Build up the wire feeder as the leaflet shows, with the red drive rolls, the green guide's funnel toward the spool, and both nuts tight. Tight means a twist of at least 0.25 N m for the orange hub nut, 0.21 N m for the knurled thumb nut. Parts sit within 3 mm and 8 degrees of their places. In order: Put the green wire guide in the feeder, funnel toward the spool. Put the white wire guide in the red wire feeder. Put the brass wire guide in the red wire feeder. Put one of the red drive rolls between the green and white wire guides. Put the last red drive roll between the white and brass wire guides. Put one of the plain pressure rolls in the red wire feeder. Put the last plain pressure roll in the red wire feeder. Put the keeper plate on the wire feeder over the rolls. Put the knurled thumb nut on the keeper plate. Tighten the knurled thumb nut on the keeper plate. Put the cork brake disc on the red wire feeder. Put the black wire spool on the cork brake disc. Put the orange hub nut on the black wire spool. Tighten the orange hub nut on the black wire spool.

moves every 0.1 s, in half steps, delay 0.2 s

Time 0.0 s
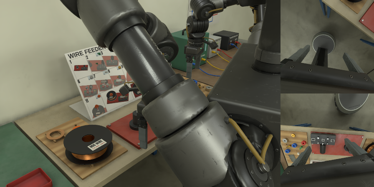C528 R558618521500600500452500412110e616530513 L507620407500600500548500588110e478511366

hold
R500496500 L500496500
R500488500e500488500 L500488500e500488500
R500476500e500476500 L500476500e500476500
R500464498e500464500 L500464498e500464500
R500454498e500456498 L500454498e500456498
R500444498e501450496 L500444498e501450494
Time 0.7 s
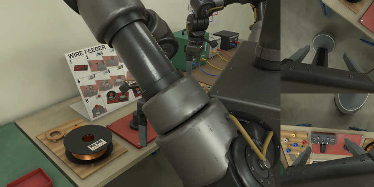C528 R557614521500600500452500412110e616525512 L507616407500600500548500588110e478506366

R500448500e502452498 L500450500e501452496
R500454500e500456500 L500456500e500456500
R500458500e500458500 L500458500e500458502
R500458500e500456500 L500456500e500456500
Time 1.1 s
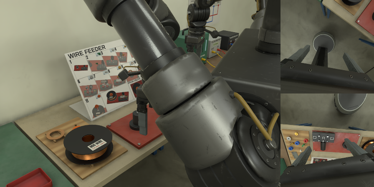C528 R557603521500600500452500412110e616516512 L507605406500600500548500588110e478497365

R500456500e500456500 L500456500e500456500
R500456498e500458500 L500458498e500458502
R500456498e500458500 L500458498e500458500
R502460498e500458500 L500460498e500460502
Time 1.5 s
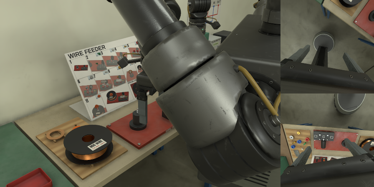C528 R557595521500600500452500412110e616506512 L507597407500600500548500588110e478488365

R500460500e500458500 L500458500e500458502
R500456500e500456500 L500456500e500456500
R500456500e500456500 L500456500e500456500
R500456500e500456500 L500456500e500458500
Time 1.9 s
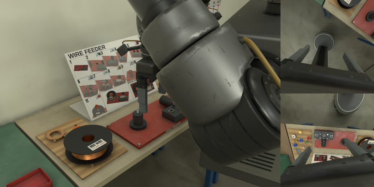C528 R557587521500600500452500412110e616498512 L507589407500600500548500588110e478479365

R500458498e500460500 L500458498e500460500
R500458500e500460500 L500458500e500458500
R500460500e500460502 L500462500e500460502
R500468500e499462504 L500468500e499464508
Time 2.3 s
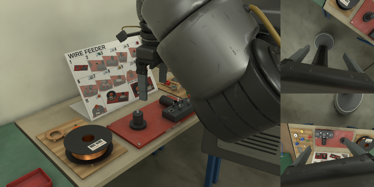C528 R557577521500600500452500412110e616489512 L507579407500600500548500588110e478470365

R500478500e499472504 L500478500e497474508
hold
hold
L500498498
